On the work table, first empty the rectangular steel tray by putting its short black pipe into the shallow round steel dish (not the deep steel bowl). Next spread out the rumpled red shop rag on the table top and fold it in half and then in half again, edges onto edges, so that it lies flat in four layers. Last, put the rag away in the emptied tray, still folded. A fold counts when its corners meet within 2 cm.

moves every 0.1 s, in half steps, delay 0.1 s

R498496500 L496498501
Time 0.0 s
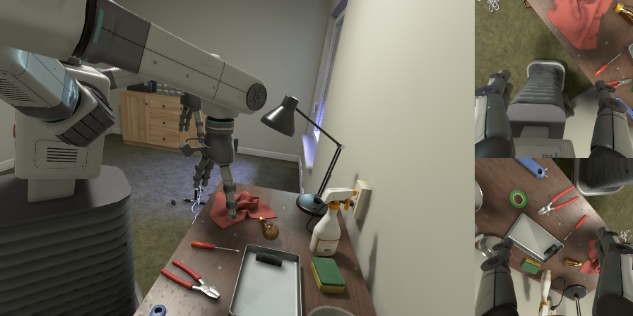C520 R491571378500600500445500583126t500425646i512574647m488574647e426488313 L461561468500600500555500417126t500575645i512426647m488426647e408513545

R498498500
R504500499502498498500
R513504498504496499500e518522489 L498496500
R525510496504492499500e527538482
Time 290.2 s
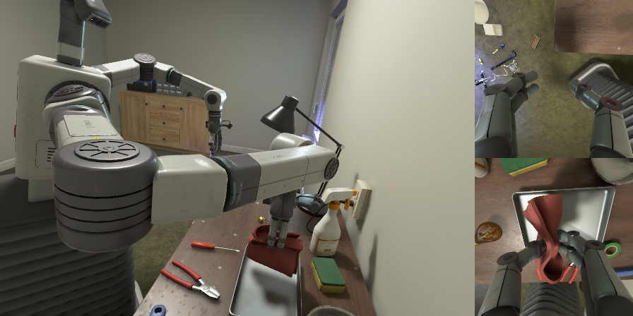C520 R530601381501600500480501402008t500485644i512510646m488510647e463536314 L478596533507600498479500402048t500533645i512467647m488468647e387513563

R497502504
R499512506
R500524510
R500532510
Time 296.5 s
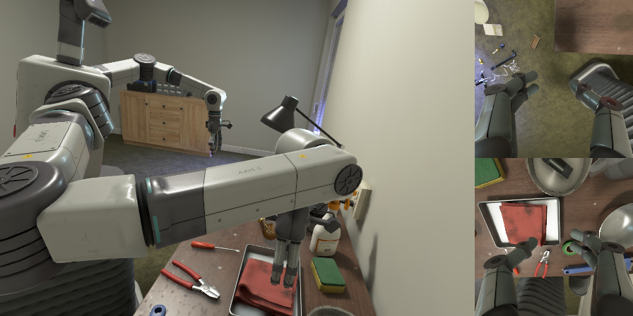C520 R528591349501600500480501402051t500466646i512533647m488533647e444542305 L478596533507600498479500402048t500533645i512467647m488468647e387513563

hold
hold
hold
hold
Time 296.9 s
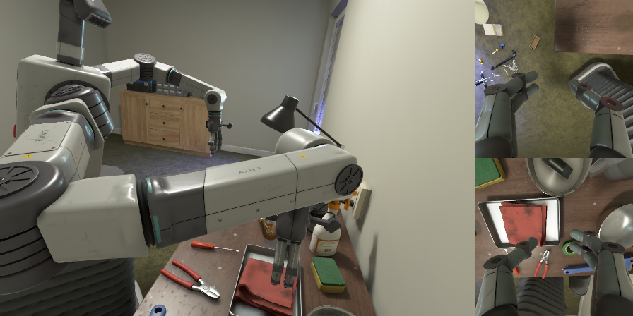C520 R528591349501600500480500402051t500466646i512533647m488533647e445542305 L478596533507600498479500402048t500533645i512467647m488468647e387513563

hold
hold
hold
hold
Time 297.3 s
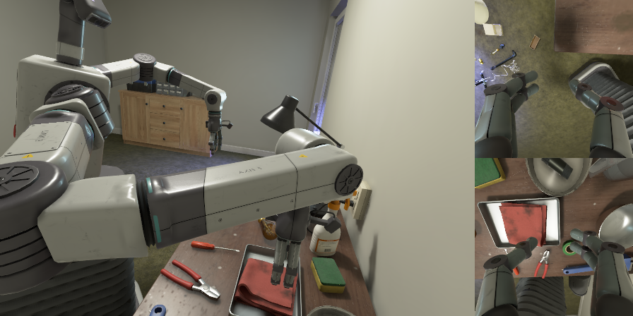C520 R528591349501600500480500402051t500466646i512533647m488533647e445542305 L478596533507600498479500402048t500533645i512467647m488468647e387513563

done
